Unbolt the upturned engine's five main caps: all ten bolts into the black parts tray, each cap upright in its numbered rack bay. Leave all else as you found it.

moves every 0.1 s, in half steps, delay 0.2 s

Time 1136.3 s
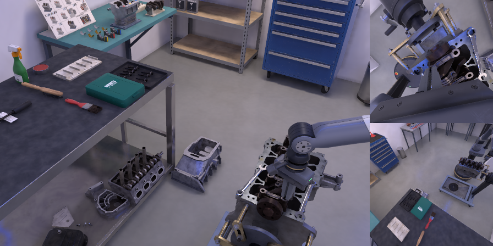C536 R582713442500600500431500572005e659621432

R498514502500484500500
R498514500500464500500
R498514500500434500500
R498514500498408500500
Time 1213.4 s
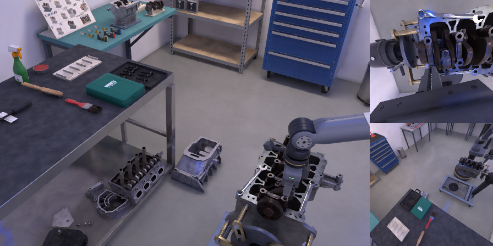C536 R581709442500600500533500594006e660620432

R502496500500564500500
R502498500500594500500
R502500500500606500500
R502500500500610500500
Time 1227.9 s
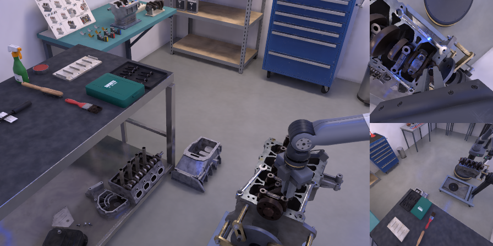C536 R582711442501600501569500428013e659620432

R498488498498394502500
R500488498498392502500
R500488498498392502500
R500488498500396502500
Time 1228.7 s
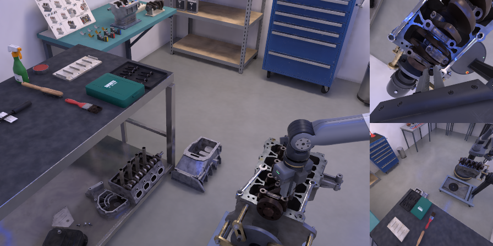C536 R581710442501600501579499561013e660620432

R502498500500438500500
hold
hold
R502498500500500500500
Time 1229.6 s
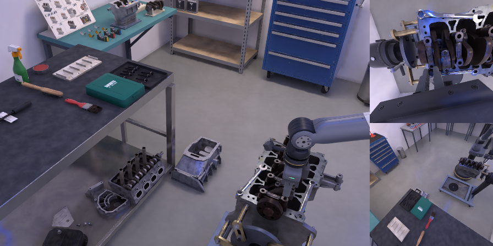C536 R581708442500600500533500594013e660620432

R502454498
R502444498
R504436501
R504428501
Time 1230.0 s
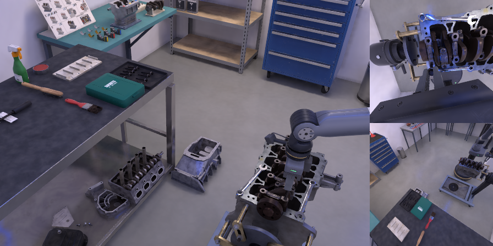C536 R581697442500600500533500594013e662618431

R504426503
R504454503
R504484503
R502498500
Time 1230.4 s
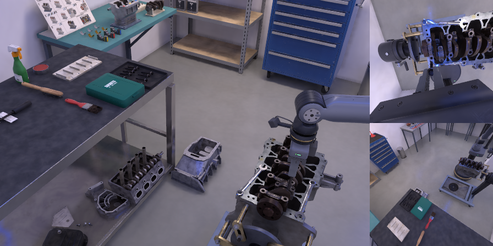C536 R582686442500600500533500594013e665617431

hold
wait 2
B500498500
B500493500
B499485500
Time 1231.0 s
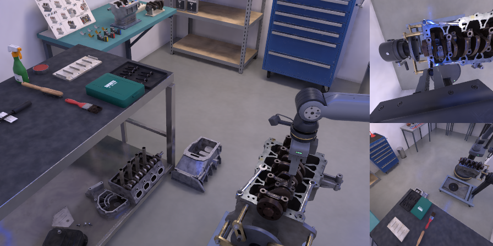C536 R582686442500600500533500594013e665617431

B499477500
B499469500
B499461500
B499455501
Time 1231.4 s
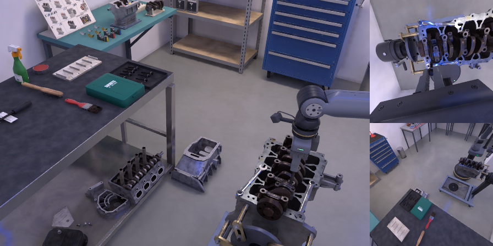C536 R585686448500600500533500594013e670617439

B499449501
B498444500
B498439500
B498436501
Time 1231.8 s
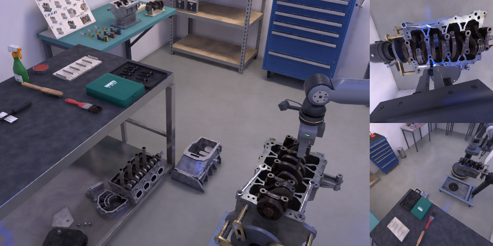C536 R597686469500600500533500594013e680617458

B498432501
B498430500
B498427500
B498427500
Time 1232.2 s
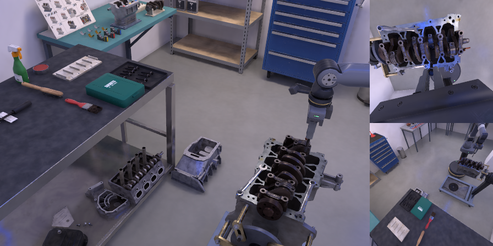C536 R611686494500600500533500594013e694617483

B498429501
B498431501
B498435500
B498438500
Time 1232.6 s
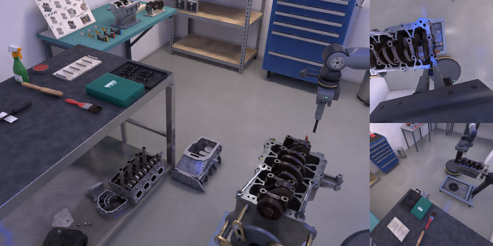C536 R626686521500600500533500594013e709617510

B498442501
B499446501
B499452500
B499459500
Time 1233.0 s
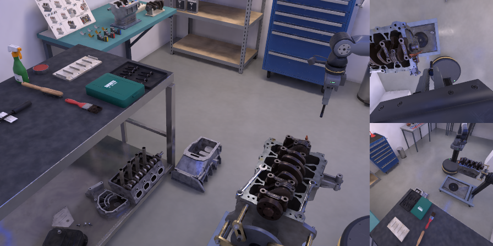C536 R637686540500600500533500595013e722617532

B499466500
B499473500
B499481500
B499489500
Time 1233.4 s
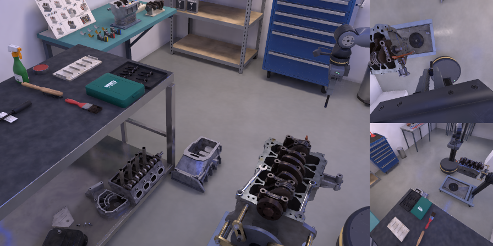C536 R646686557500600500533500594013e729617546

B501495500
B507494500
B515486500
B523477500
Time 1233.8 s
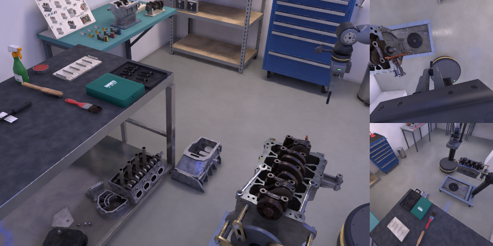C536 R647685559500600500533500595013e730617549

B530469500
B537462499
B541458499
B545455500
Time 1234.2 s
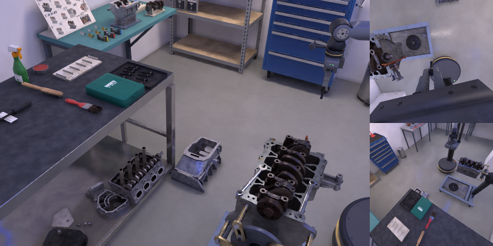C536 R643685574500600500533500594013e725617566

B545455500
B545455499
B543457499
B539460500
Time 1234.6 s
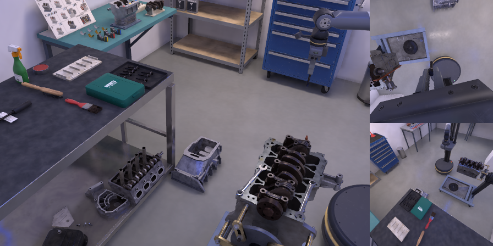C536 R634686600500600500533500594013e717617593

B533466500
B526473499
B519482499
B510490500
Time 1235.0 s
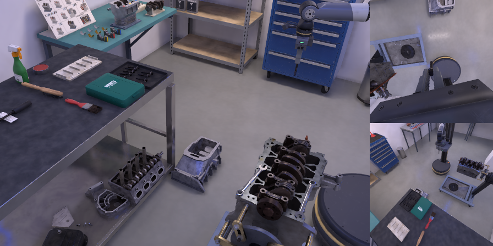C536 R627686624500600500533500594013e711616613

B505497500
B506500500
B514500500
B522500501
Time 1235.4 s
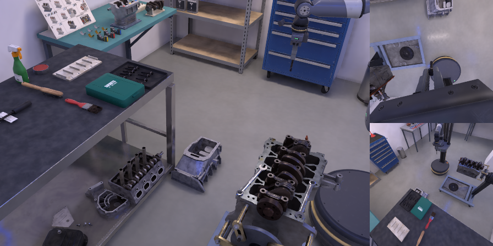C536 R626685628500600500533500594013e709616617

B529500501
B535500500
B542500500
B549500501
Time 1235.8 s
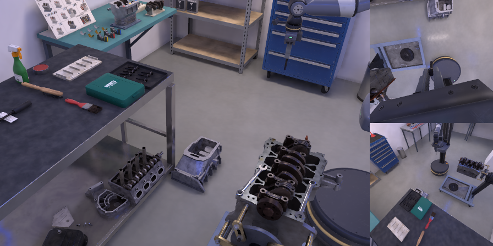C536 R617686632500600500533500594013e698617622

B554500501
B559500501
B562500500
B567500500
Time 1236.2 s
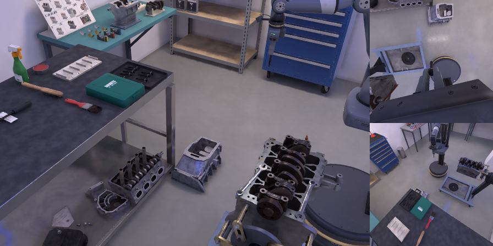C536 R597686642500600500533500594013e678617633

B569500501
B570500501
B573500501
B571500501
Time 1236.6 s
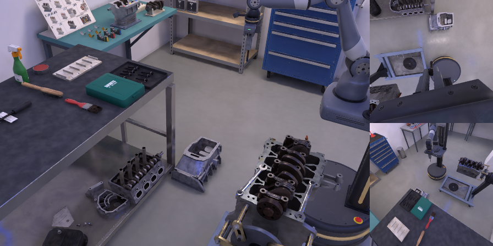C536 R572686655500600500533500595013e651617646

B571500501
B571500501
B568500501
B565500500
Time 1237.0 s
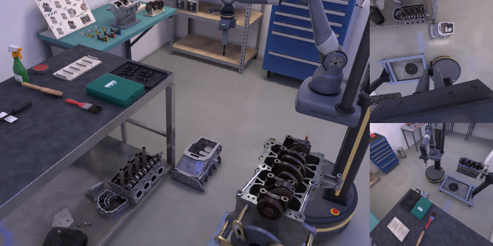C536 R544685669500600500532500595013e624617660

B562500500
B557501501
B553501501
B547500500
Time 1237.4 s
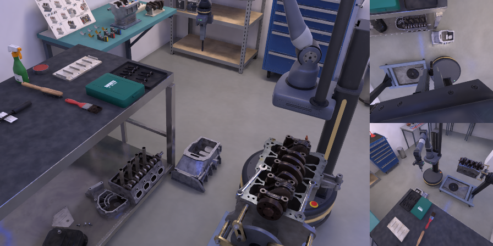C536 R516686683500600500532500595013e600616672

B542499500
B535500501
B528500501
B521500500
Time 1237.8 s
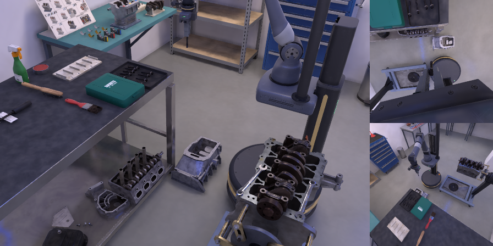C536 R500686691500600500532500595013e584617681

B513500500
hold
hold
hold
